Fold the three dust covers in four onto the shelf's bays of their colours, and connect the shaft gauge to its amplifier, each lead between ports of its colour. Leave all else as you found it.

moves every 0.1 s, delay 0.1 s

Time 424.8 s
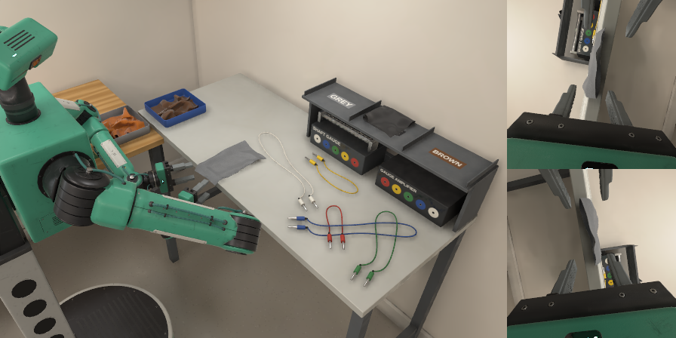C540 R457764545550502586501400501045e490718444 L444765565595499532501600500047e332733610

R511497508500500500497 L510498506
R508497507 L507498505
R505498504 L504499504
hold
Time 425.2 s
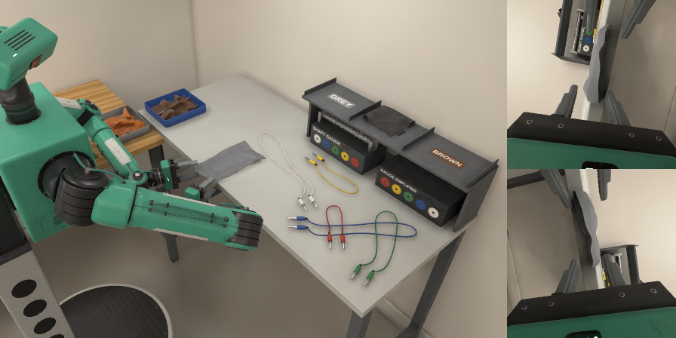C540 R462763548550502587501400501042e492715445 L448764567595499532501600500047e334732610

L500499500
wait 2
L499497499
L499494499500500500497
L498493499
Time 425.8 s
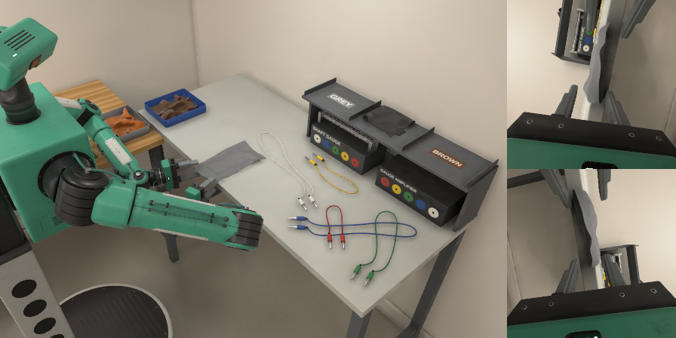C540 R462763548550502587501400501042e492715445 L449764568595499532501600500047e334732610

L496492498
L495491496
L495491496e501496502
L498493498
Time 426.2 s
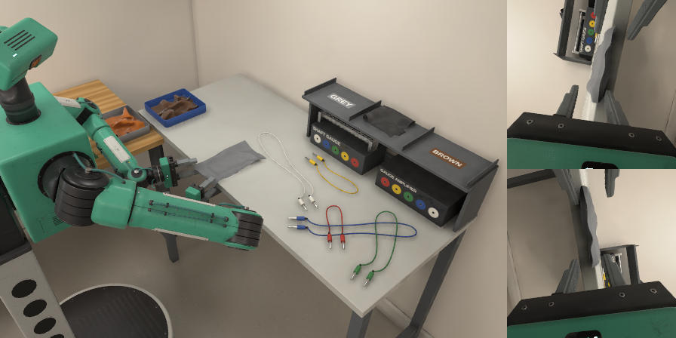C540 R462763548550502587501400501042e492715445 L447761567595500533501600500044e334731611

L502496501
L504498502
L503499502
L501499501
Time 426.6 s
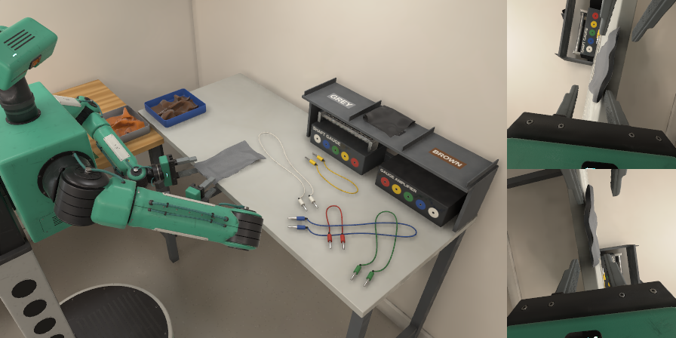C540 R462763548550502587501400501042e492715445 L448760567595499533501600500044e334730612

hold
hold
R500497500 L500501499500500500488
R500495500 L500503499500500500476
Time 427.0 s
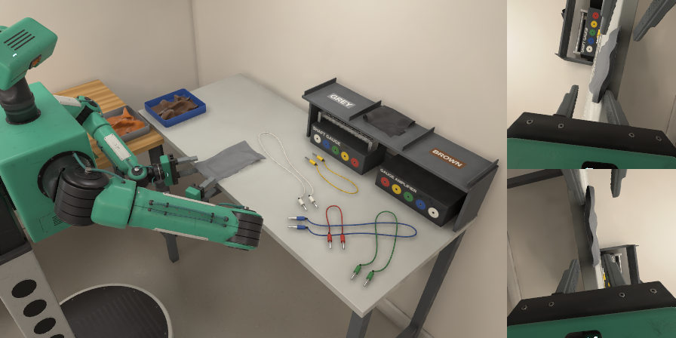C540 R462763548550502587501400501042e492715445 L448759568595499533501600500044e334730612

R499494500 L499505499
R499495499 L499505500500500500490
R500495499 L499505500
R500496500 L499503499
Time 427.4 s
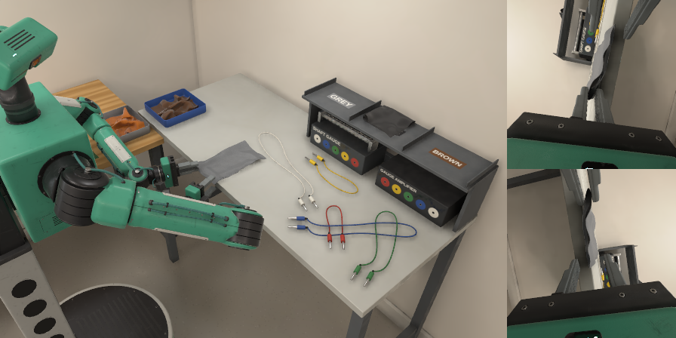C540 R462761548550502587501400501042e492714444 L448762568595500533500600500013e334731611

R499497500 L499502499
hold
hold
L500499500500500500494
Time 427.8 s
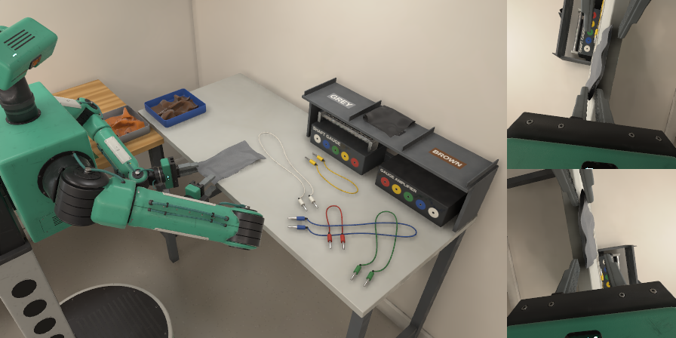C540 R462761548550502587501400501042e492713444 L448763568595500532501600500013e334731611

L500499500500500500494
hold
L499499499500500500495
hold
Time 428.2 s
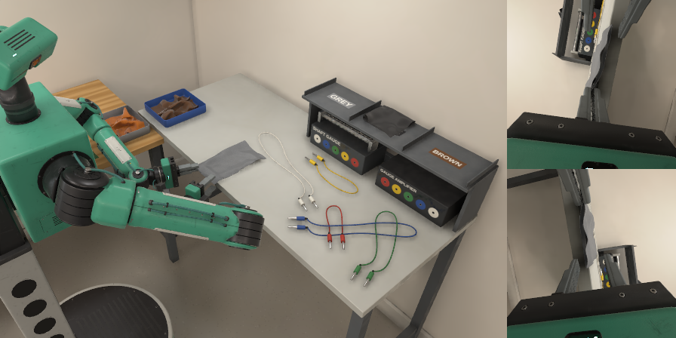C540 R462761548550502587501400501042e492713444 L448763568595500532500600500004e334731611

hold
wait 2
L497499498
L495499497
L494499496
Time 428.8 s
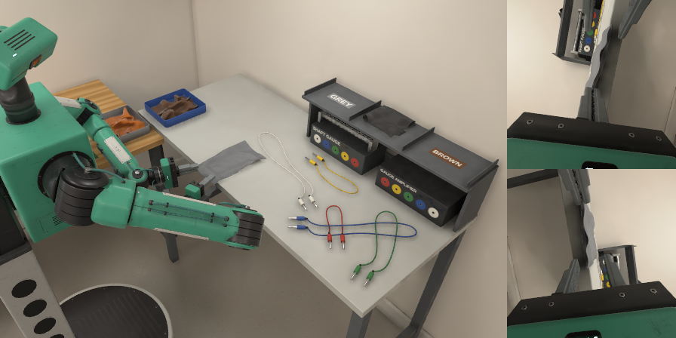C540 R462761548550502587501400501042e492713444 L448763567595500532500600500002e334731611

L494499495
L495499495
L495499495
hold
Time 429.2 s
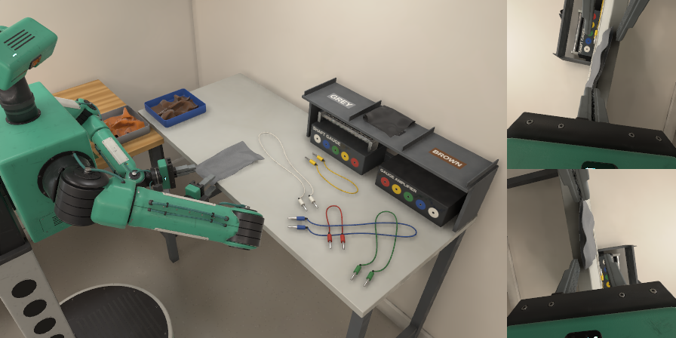C540 R462761548550502587501400501042e492713444 L446763566595500532500600500002e333732610

hold
hold
hold
R499499499500500500488
hold
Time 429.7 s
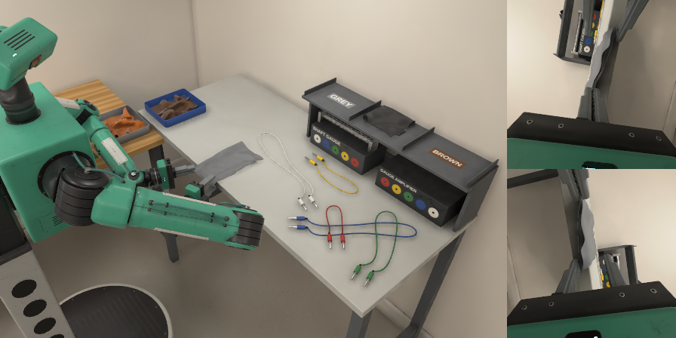C540 R462761548550502587501400501042e492713444 L445763565595500532500600500002e333732610

R500500499
hold
R499500500500500500490
hold
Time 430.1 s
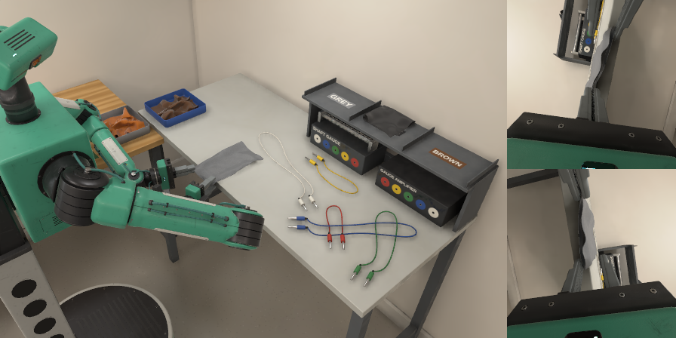C540 R462761548550502587502400501021e492714444 L445763565595500532500600500002e333732610

R499500499500500499493
R499502498
R498503498
hold
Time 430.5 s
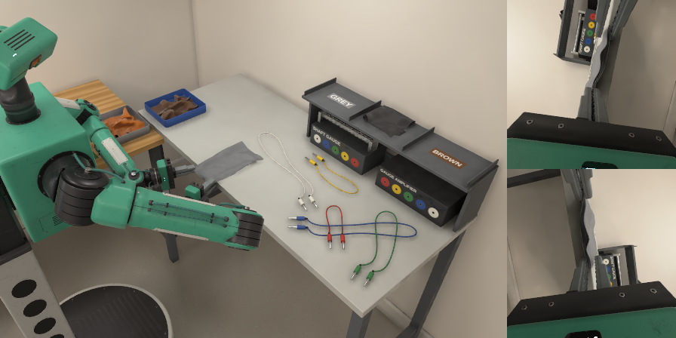C540 R462762548550502587501400501013e492714444 L445763565595500532500600500002e333732610

hold
R499499500500500500487
hold
hold
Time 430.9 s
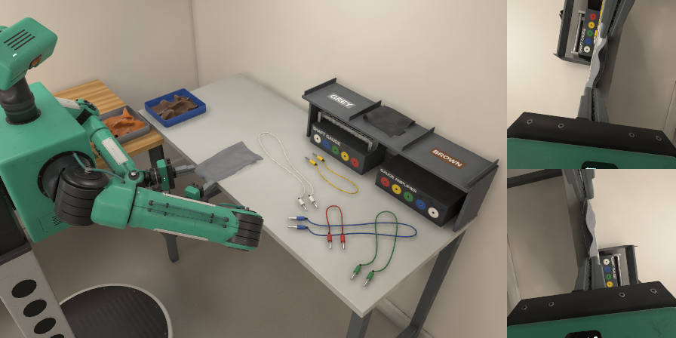C540 R462762548550502587501400501002e492714444 L445763565595500532500600500002e333732610

hold
L499498499500500499516e504498501
L499496499500500499518
R500499499
L499497500
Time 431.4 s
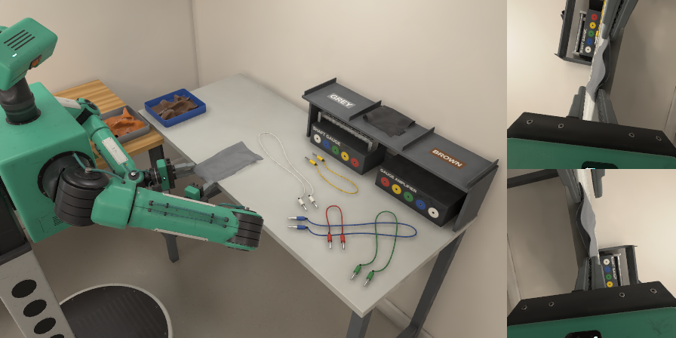C540 R462762548550502587501400501002e492715444 L445762565595499532501600500020e333732611

L501498501
L503499502
L504499503
L504499503
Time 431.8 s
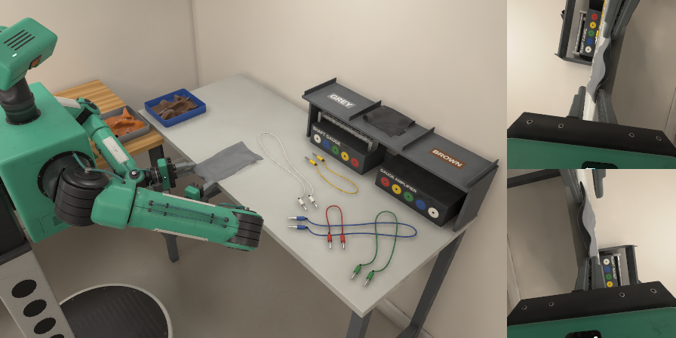C540 R462762548550502587501400501002e492714444 L446762566595499532501600500020e334731611

L504499503
L504499503
hold
hold
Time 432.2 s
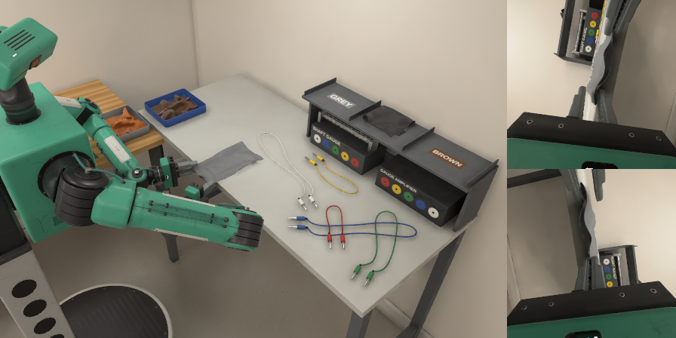C540 R462762548550502586501400501002e492714444 L448762567595499533501600500020e334731611

hold
L499500500501500500493
L499502500501500500480
L499503499
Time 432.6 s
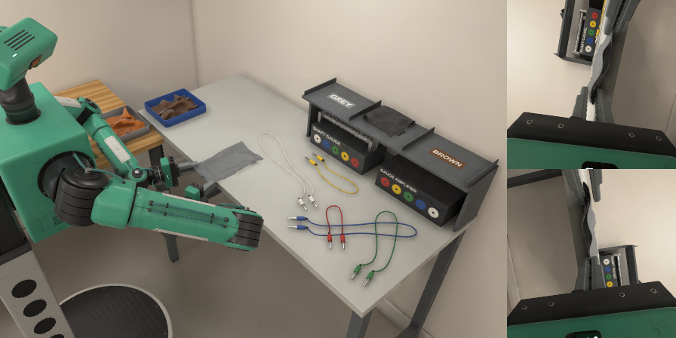C540 R462762548550502587501400501002e492714444 L448762568595499532501600500004e334731611

L500502499
hold
hold
hold
R500494500501500500500 L499494500
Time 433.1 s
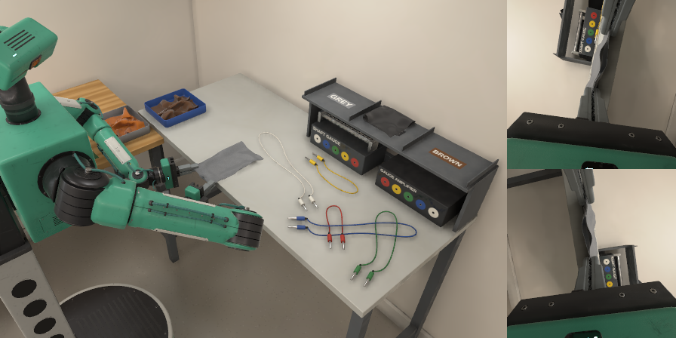C540 R462762548550502587501400501002e492714444 L448763567595499532501600500002e334731611

R500488500e503493502 L499487500
R501478501501500499500e505488501 L500478500501500499500
R501470502e506485499 L501470501
R504466504e507481498 L503466503500500500500
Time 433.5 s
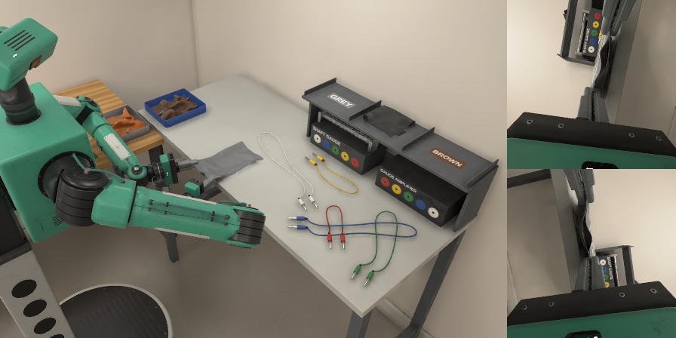C540 R462756548550500586500400500002e493712444 L448756568595498533502600501002e334730612

R506466505499501501500e507479499 L505466504499500501500
R509466507498501503500e508476498 L508467506497501503500
R510467509496501505500e508474497 L510467508496501504500
R511469509496501505500e507474498 L511468509496501505500
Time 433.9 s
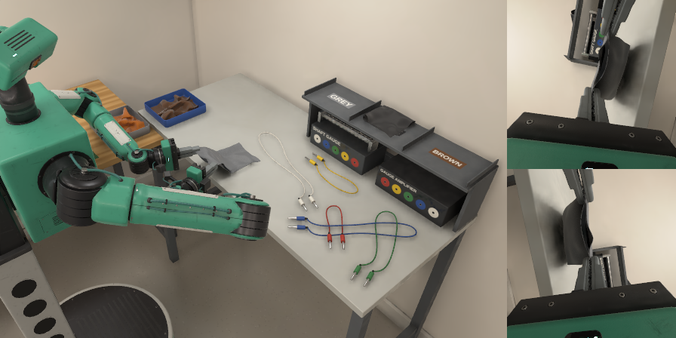C540 R465742551551504586503400503002e496703443 L451743570595502532499600498002e335723616

R512468509496501505500e507472498 L511469509495501506500
R511469509495501506500e506473498 L511469509495501506500
R511468510495501506500e505471499 L511469509495501506500
R511468510495501506500e505469499 L512468509495502506500
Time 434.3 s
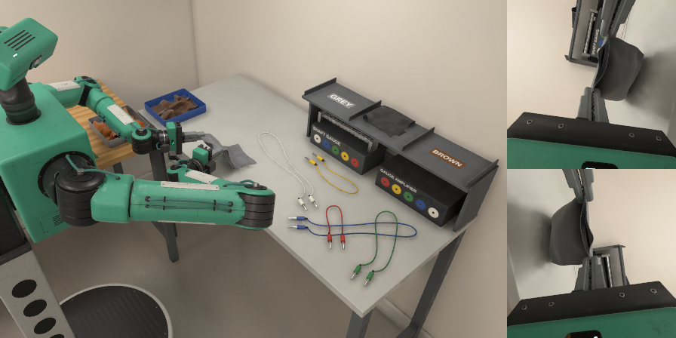C540 R470729555551514585511401510002e499692442 L456730575595512531491599491002e338713621

R512470509495501507500e503469500 L511470509494502506500
R512470510494501507500 L512470509494501507500
R513469510494501507500 L512470510494501507500e508465507
R513469510494501508500 L513470510494501507500
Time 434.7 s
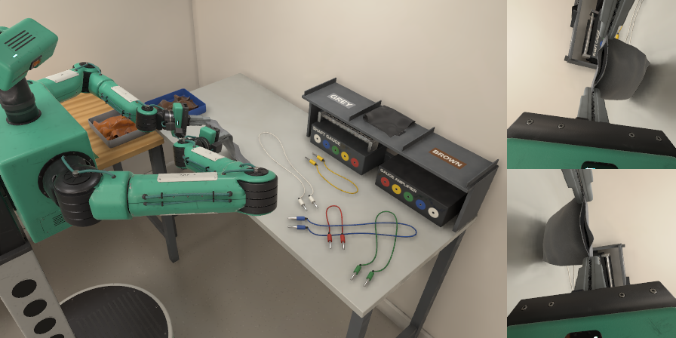C540 R475717559551526582520404518002e501678442 L462717579593523527481597483002e341700625

R512469510494501508500 L513470510494502508500
R511471510494501507500 L512471510494502508500
R512470510494501507500 L511470510494501507500
R511469509495501507500 L511470509494501507500
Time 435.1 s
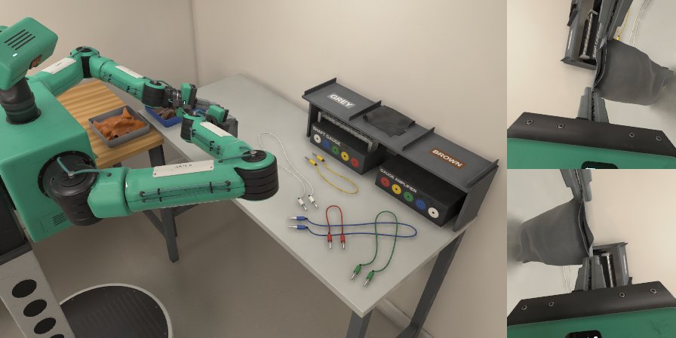C540 R481705564548539578531409526002e500666441 L468705584591535523470592475002e343685627

R510468508495501507500e495470502 L511469507495501507500
R510467507495501507500e494469502 L510467506495501506500
R509466506495500506500 L508467505496500505500
R507467505496500505500 L506468504496500505500e506471497
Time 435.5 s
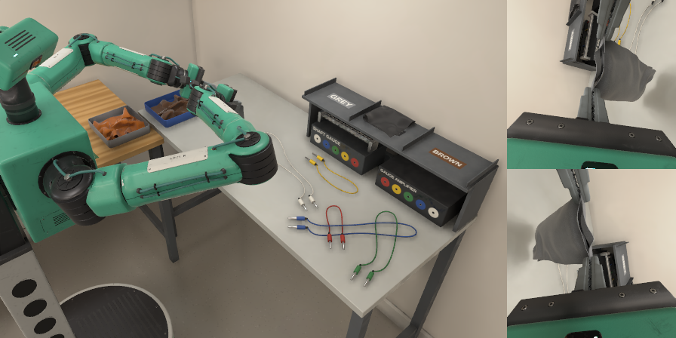C540 R486692568545550574540414533002e498653442 L473692587587545519462587468002e346673627

R506469504497500504500 L506470503496500505500e507473496
R504476502498500504500 L505476502497500504500e506483497
R503484501498500503500 L502484501e504491498
L500493501499500501500
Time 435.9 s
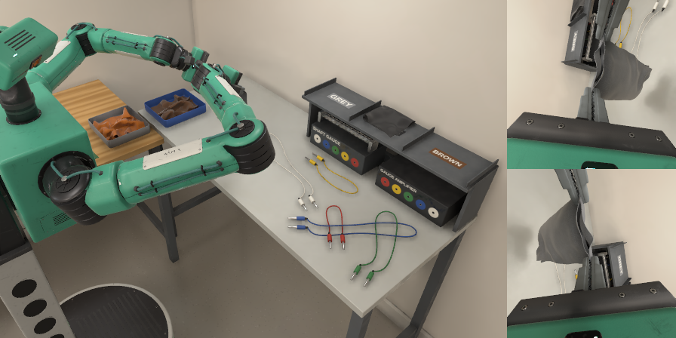C540 R488680569542556572545419537002e496645441 L475681589584551516457583464002e348663626

L500497500
R499499499
R499499499 L499499499
hold
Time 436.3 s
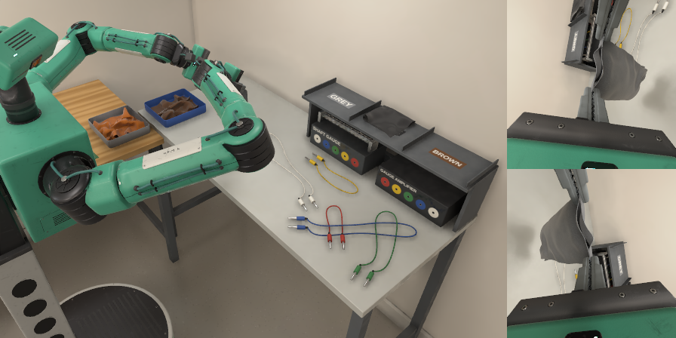C540 R489679569542556571545419537002e496644441 L475680589584552516456582463002e349661625

hold
hold
B505495500
B514488500
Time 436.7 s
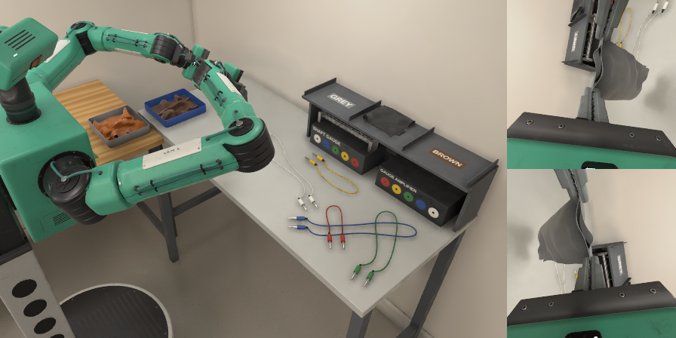C540 R489679569542556571545419537002e496644442 L475680589584552516456582464002e348661625

B524480500
B532473500
B539466501
B544462501
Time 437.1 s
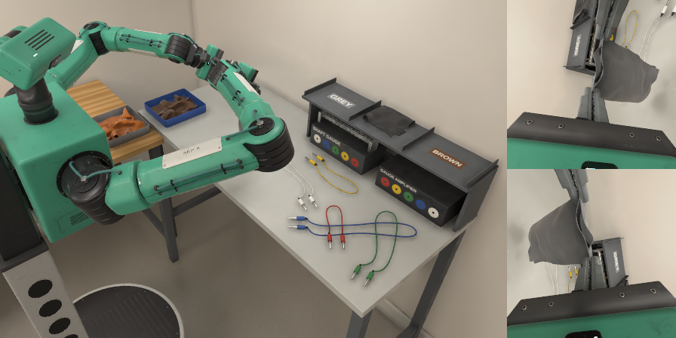C540 R503680570542556571545419538002e508644441 L490680589584552516456582463002e361662625

B548458500
B549457500
B550457501
B549458501
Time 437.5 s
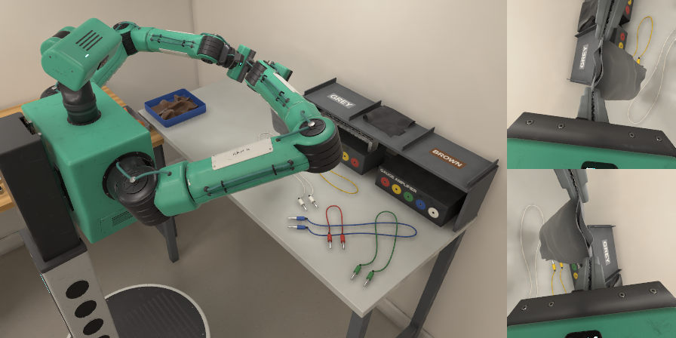C540 R530679569542556571545419538002e534644441 L516680588584552516456582463002e386661624

B545461500
B538467500
B532473500
B523480500
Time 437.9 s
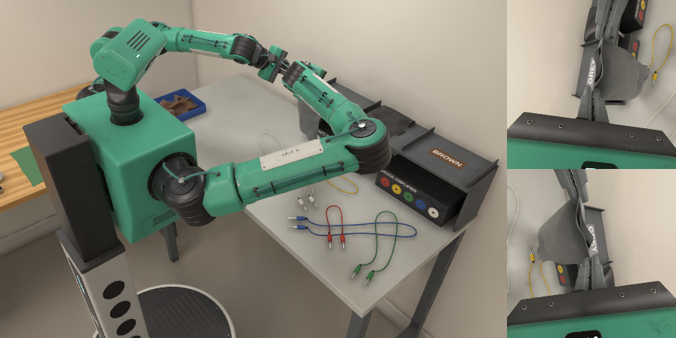C540 R554680568541556572545419538002e559644440 L541680588584552516456582463002e411661624

B514487500
hold
hold
hold
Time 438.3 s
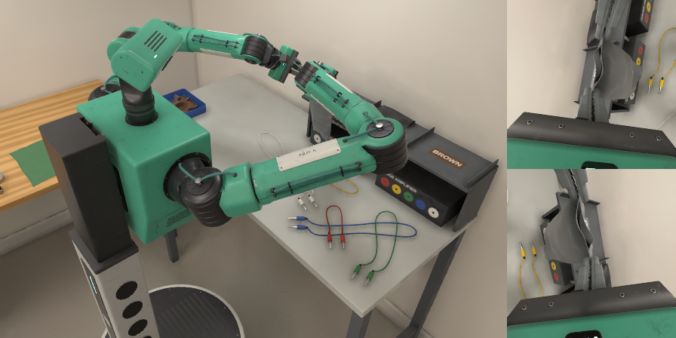C540 R561680568541556572545419538002e568643440 L547680588584552516456582463002e419661624

hold
hold
hold
hold
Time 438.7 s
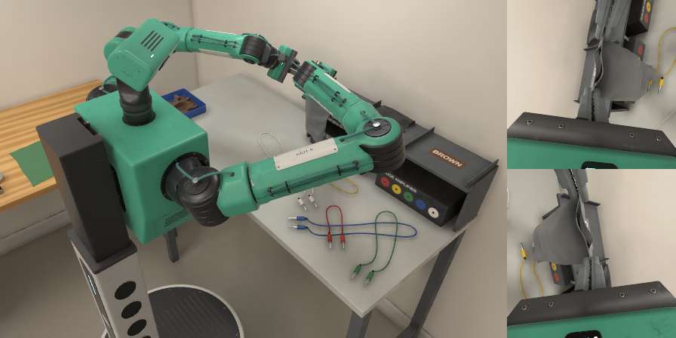C540 R560680568542556571545419538002e568644440 L547680588584552516456582463002e419661624

hold
hold
hold
hold
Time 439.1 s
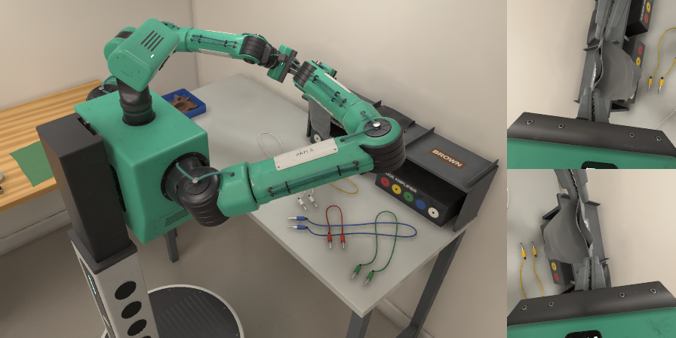C540 R560679568542556571545419538002e568644440 L546680588584552516456582463002e419661624

hold
hold
hold
hold
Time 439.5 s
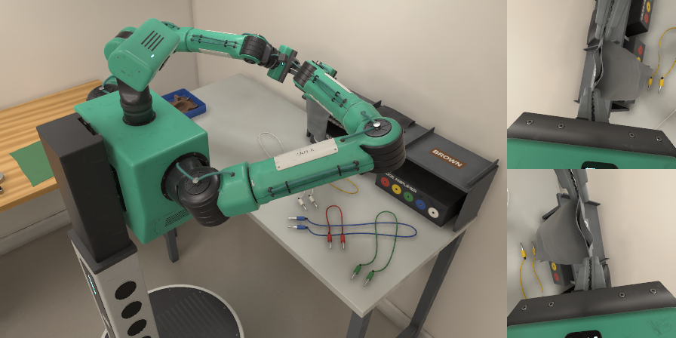C540 R560679568542556571545419538002e568644440 L546680588584552516456582463002e419661624

hold
R502498501 L502498501
R505498504 L505497504
R510497508 L510496507
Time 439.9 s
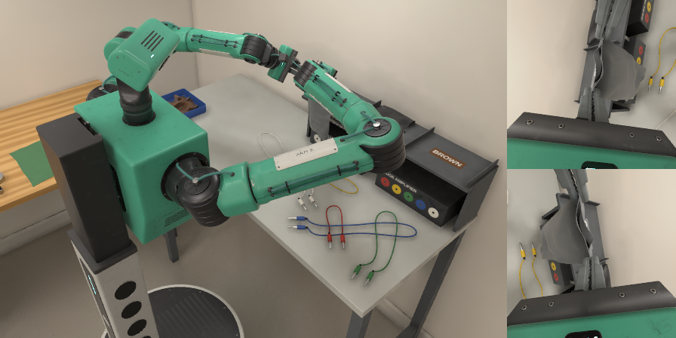C540 R561679569542556571545419538002e568644441 L547679588584552516456582463002e420661624

R514496511 L514496510
R517495512 L517495513
R518496513 L518495514
R518496514 L518495514
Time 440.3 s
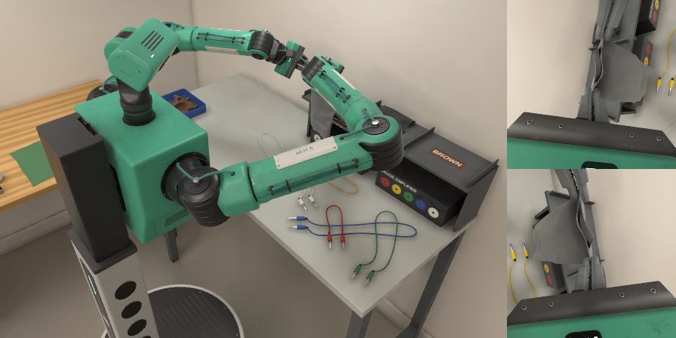C540 R567678574541557571545419538002e567644443 L554678593584552516456582463002e423661623

R517496514e498500513 L518495513
R518496514 L518496514
R518497514 L518496514
R518498514 L518497514e514497494
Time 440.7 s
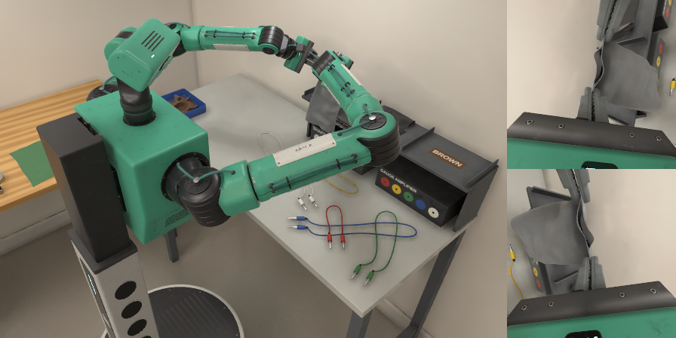C540 R575677581541557571545419538002e567644448 L562677600584552516456582463002e428661621

R517498514 L517497514
R517498514 L517497514
R518499513 L517499514
R518500514 L518500514
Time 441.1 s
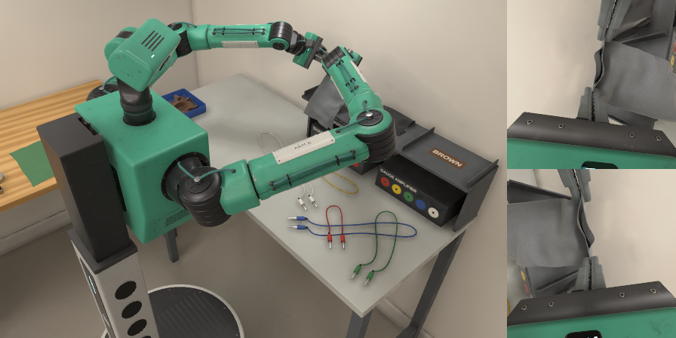C540 R583677587541557571545419538002e566646453 L570676606584552516456582463002e433660619

R518501514e497505518 L518500515
R517501514e496504518 L518500514
R517501514e496506519 L517501514
R517502513e496508519 L517502513
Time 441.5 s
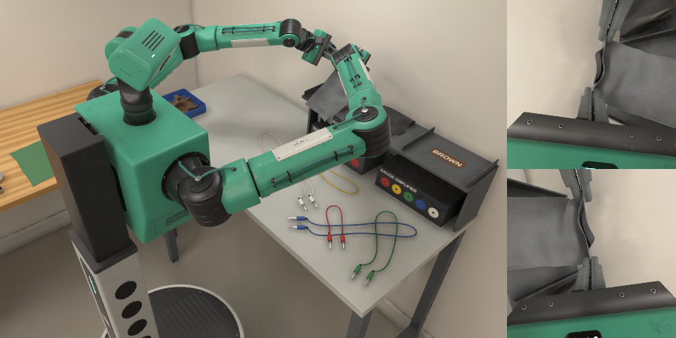C540 R591677594541557571545419538002e565647459 L578677613584552516456582464002e439661616

R515501512 L515501513
R511501509 L511500509
R507500505 L507499506
R502499502
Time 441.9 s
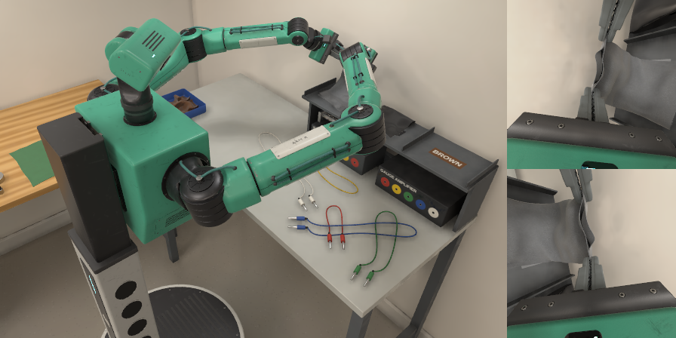C540 R597678599541557571545419538002e564650465 L584678618584552516456582463002e445662613

R499498500
hold
hold
R499502500500501500500 L500501501500501500500
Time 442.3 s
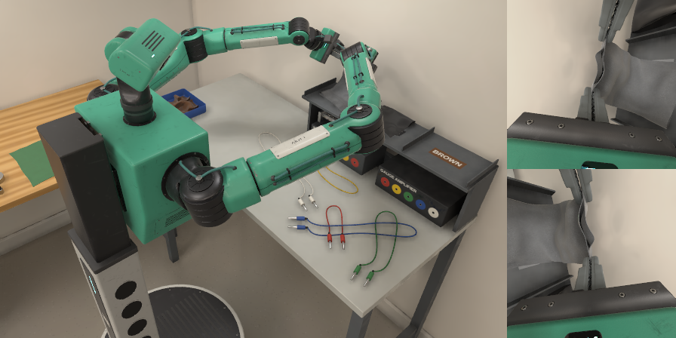C540 R597678599541556571545419538002e563650466 L584677618584552517456582464002e446663612

R499505501 L500505502
R499509503500502500500 L500509504499502500500
R499513504500502500500 L500513505500502500500
R496514504500502499500 L498514505500502500500
